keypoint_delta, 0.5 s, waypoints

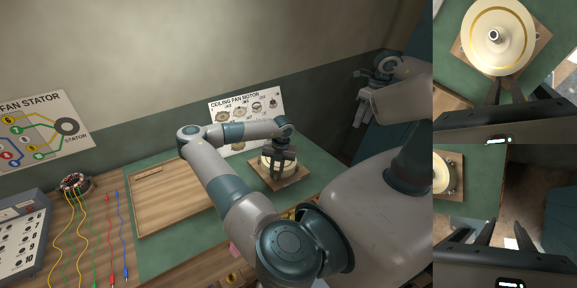R 590 553 758, 0 100 0, 90 0 43, 52. L 208 715 628, 0 100 -1, 94 0 -34, 24. Base. Camera 775, -5 63 77, 100 8 0

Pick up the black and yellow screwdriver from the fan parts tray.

R500500500500500500500500500 L486441507495500498506500502 B500500500
